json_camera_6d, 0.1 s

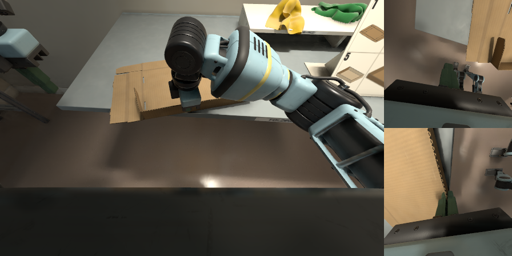R -16 -69 443, -3 37 93, 22 91 -36, 2. L -357 -102 341, 0 50 87, 100 1 0, 0. Base. Head 0 60. Camera 386, 0 -50 -87
{"right": {"position": [-0.016, -0.069, 0.443], "rotation": [0.976, -0.192, 0.106, 0.217, 0.908, -0.359], "gripper": 0.002}, "left": {"position": [-0.357, -0.102, 0.341], "rotation": [0.007, -0.869, 0.495, 1.000, 0.006, -0.005], "gripper": 0.000}, "base": [0.000, 0.000, 0.000], "head": [0.002, 1.052]}

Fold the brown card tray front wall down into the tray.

{"right": {"position": [0.005, -0.069, 0.444], "rotation": [0.933, -0.313, 0.178, 0.358, 0.868, -0.345], "gripper": 0.000}, "left": {"position": [-0.357, -0.102, 0.341], "rotation": [0.007, -0.869, 0.496, 1.000, 0.006, -0.004], "gripper": 0.000}, "base": [0.000, 0.000, 0.000], "head": [0.001, 1.052]}
